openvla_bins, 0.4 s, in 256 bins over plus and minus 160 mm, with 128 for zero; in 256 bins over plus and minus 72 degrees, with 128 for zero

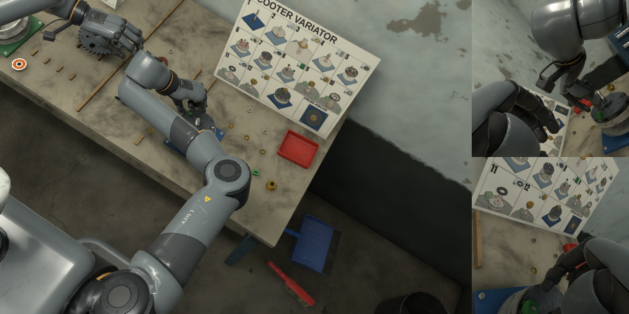R -124 -134 1123, -5 56 83, 96 -21 19, 15, tips 16 24 124, 25 68 125, 6 44 75, -13 40 66. L -289 -278 1072, 37 48 80, -89 -5 44, 31, tips 17 -23 123, 26 -70 124, 6 -71 125, -15 -71 121. Base. Camera 1106, 17 -38 -91

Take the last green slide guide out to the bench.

127 129 132 128 128 128 39 128 128 128 128 128 128 128 128 128 128 128 128 128 128 128 128 128 128 82 128 128 128 128 128 128 128 128 128 128 128 128 128 128 128
